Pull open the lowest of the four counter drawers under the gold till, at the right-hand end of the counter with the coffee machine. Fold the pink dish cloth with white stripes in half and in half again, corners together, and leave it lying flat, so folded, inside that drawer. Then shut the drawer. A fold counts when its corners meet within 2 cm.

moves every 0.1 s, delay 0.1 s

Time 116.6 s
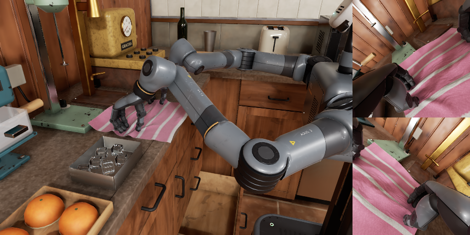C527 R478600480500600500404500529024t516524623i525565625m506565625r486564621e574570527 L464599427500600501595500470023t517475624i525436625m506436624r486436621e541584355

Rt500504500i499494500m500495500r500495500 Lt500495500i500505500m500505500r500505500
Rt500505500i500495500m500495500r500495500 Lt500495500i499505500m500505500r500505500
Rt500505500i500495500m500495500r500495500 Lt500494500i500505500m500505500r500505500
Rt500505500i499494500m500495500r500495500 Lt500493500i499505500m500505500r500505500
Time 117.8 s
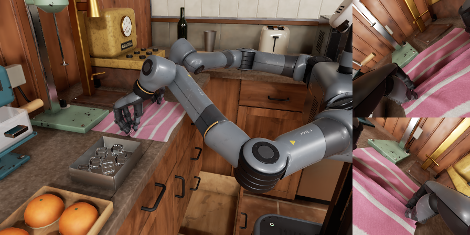C527 R479599480501600500404500529000t517536625i524551625m506550626r487547621e574570526 L464599427500600500595500470000t516464625i524449625m506450625r487452621e541584355

Rt505538480i498476488m500487493 Lt506460479i498524488m500513493
Lt506461480
hold
hold
R498503501 L497503499
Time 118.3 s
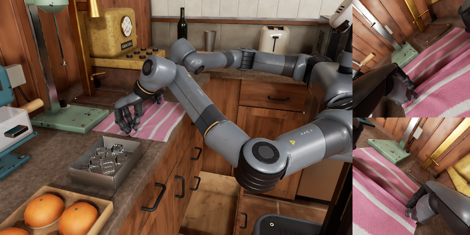C527 R479599480500600500404500529000t516537624i524549625m506549625r487547621e574570526 L464599427501600500595500470000t516463624i524450625m506450625r487453621e541584355

R499499501 L497500499
R499493501 L498493499
R501485501 L500485499
R504475500500500501500 L503475499500500501500
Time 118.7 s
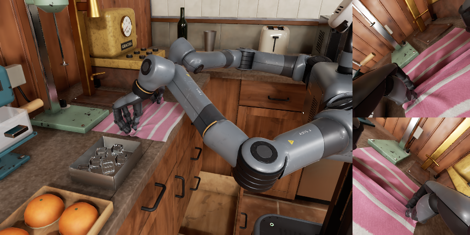C527 R478597480501600500404501529000t516537624i524549625m506549625r487547621e573569526 L463596427501600500595499470000t516463624i524450625m506450625r487453621e541583356

R506467500500500502500 L505468498500500502500e498485501
R508462499500500502500 L506463498501500502500e498481500
R512460499501500502500 L509461498501500502500
R517460499 L514461499
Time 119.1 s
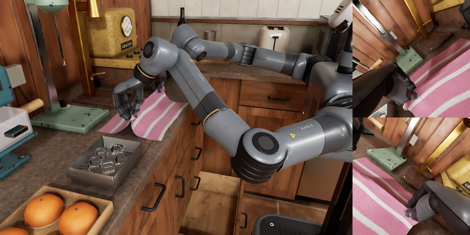C527 R481583479498600500404498529000t516537624i524549625m506549625r487547621e574562526 L465583426499600501595502470000t516463624i524450625m506450625r487453621e540576356

R523462501501500501500 L521461500500500501500
R530467503e511484513 L529466502500500501500
R536472505 L536471503
R541480506 L541479505
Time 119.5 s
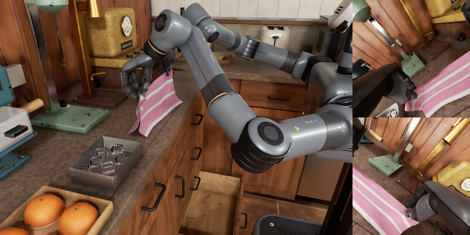C527 R494566480497600501404496529000t516537624i524549625m506549625r487547621e579556531 L478566427497600501595504470000t516463624i524450625m506450625r487453621e541570355

R544489507 L543487506
R546497508 L545496508500500499500
R546503509e526497527 L547502508e509490486
R543507508500500498500e529491525 L544505507500500498500e510488485
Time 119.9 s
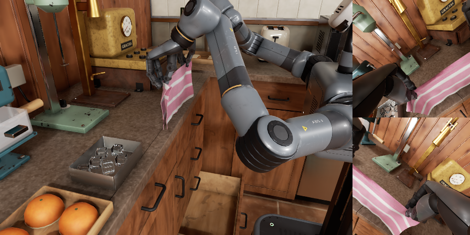C527 R511563482496600501404496529000t516537624i524549625m506549625r487547621e588555542 L494563430497600502595504470000t516463624i524450625m506450625r487453621e544568350

R537507506e524494519 L538505506e509489489
R526506504 L526504504e508489491
R516504503 L516504503e506491494
R508502502 L508503502
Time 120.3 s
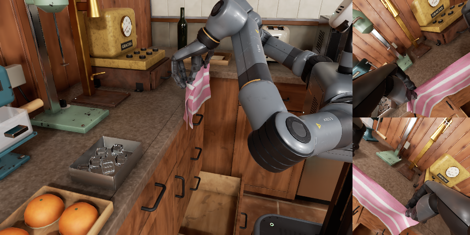C527 R525565485497600501404497529000t516537624i524549625m506549625r487547621e596554548 L509565432498600501596503470000t516463624i524450625m506450625r487453621e547564346

L503501500
hold
hold
hold
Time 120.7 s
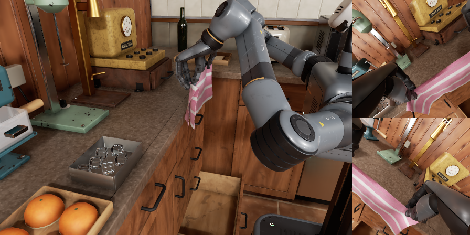C527 R526565485498600501404498529000t516537624i524549625m506549625r487547621e596554548 L510566432498600501595502470000t516463624i524450625m506450625r487453621e547564346

hold
hold
hold
hold
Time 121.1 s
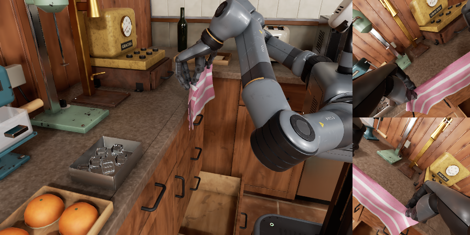C527 R526565485498600501404498529000t516537624i524549625m506549625r487547621e596554548 L510566432498600501595502470000t516463624i524450625m506450625r487453621e547564346

hold
hold
hold
hold
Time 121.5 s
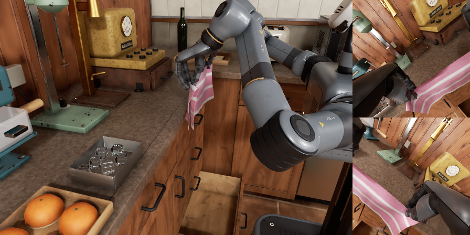C527 R526565485498600501404498529000t516537624i524549625m506549625r487547621e596554548 L510566432498600501595502470000t516463624i524450625m506450625r487453621e547564346

hold
hold
hold
hold
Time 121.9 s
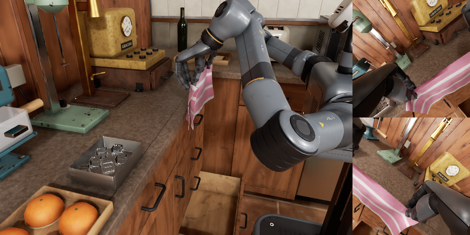C527 R526566485498600501404498529000t516537624i524549625m506549625r487547621e596554548 L510566433498600501595502470000t516463624i524450625m506450625r487453621e547564346

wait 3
R500505500 L500504500
R499511501500500499500 L499510500
R496518502 L496518501499500499500
R494523502499500499500 L494524502
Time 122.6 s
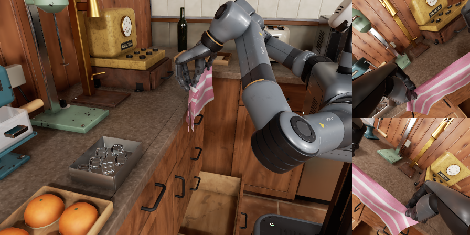C527 R526569485499600501404498529000t516537624i524549625m506549625r487547621e596556549 L510569433498600501595502470000t516463624i524450625m506450625r487453621e548565345

R489527503 L489528504
R485528505 L485529504500500499500
R479526506500500499500 L479526506
R475522508 L475522507500500499500
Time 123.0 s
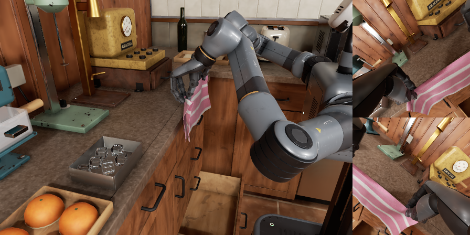C527 R520580487500600500404500529000t516537624i524549625m506549625r487547621e595562550 L504581434500600500596500470000t516463624i524450625m506450625r487453621e547571346

R473519509499500498500 L473519508499500498500
R471517509499500497500 L471517509499500497500
R470514509498500496500 L470514509499500496500
R469512510498500496500e488502490 L469513509498500496500
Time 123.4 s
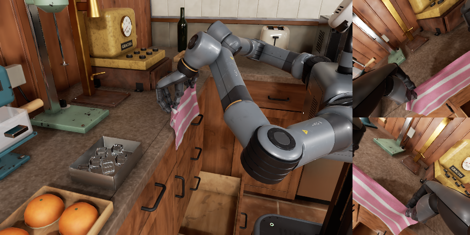C527 R509589491504600499405504529000t516537624i524549625m506549625r487547621e590566547 L492589438504600499595496470000t516463624i524450625m506450625r487453621e542574352

R469511510498500495500 L469511509498500495500
R471510509498500494500 L471511509498500494500
R474510508498500494500 L474510508498500494500
R477509507498500494500 L477509507498500494500
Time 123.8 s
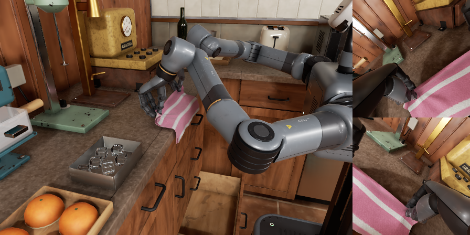C527 R496593494513599496405514529000t516537624i524549625m506549625r487547621e584566541 L480594442513599496595486471000t516463624i524450625m506450625r487453621e537575363

R481507505498499494500 L481507506499500494500
R485505504498499495500 L486505505499500495500
R490504503499500497500 L491504503499500497500
R494502502500500498500 L494502502499500498500
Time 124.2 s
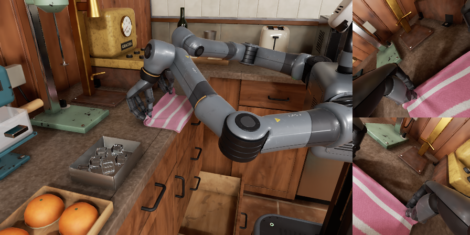C527 R488597497522597493407523528000t516537624i524549625m506549625r487547621e579567535 L472597445522597494593477471000t516463624i524450625m506450625r487453621e535575371

R497500501500500499500
L499500500
hold
hold
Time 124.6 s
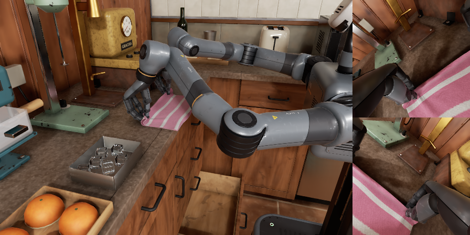C527 R488597497523597493407524528000t516537624i524549625m506549625r487547621e578567534 L471597445523597493593476471000t516463624i524450625m506450625r487453621e535574372

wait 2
Ri498478489
Rt505528487i499485493m500492495r500503500 Lt504470486i499516492m500507495r500497500
R500499501t502512496i500499498m500502498r499508500 L500499500t502487495i500500499m500498498r499492500
Rt501500499i501508500m500508499 Lt501500499i501493500m500492500r499490500
Rt501497500i501510500m500508499r499508500 Lt501503500i501493500m500492500r499492500
